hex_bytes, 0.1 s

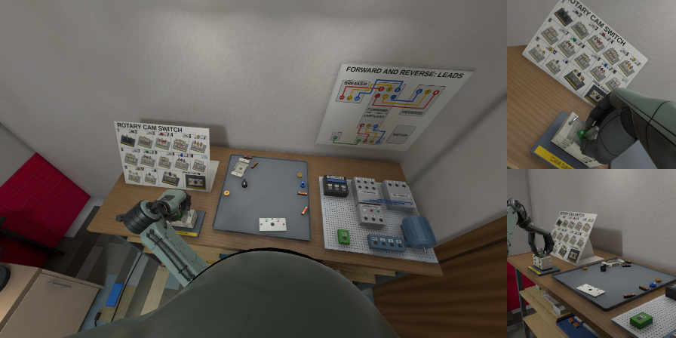R -300 747 362, 0 100 0, 13 0 99, 29, tips 19 32 148, 28 80 150, 5 80 150, -16 80 146. Base. Camera 833, 0 79 61, 100 0 0

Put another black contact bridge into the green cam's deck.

8018007C1800800800C0D800800800800800800800800800800800800800800800
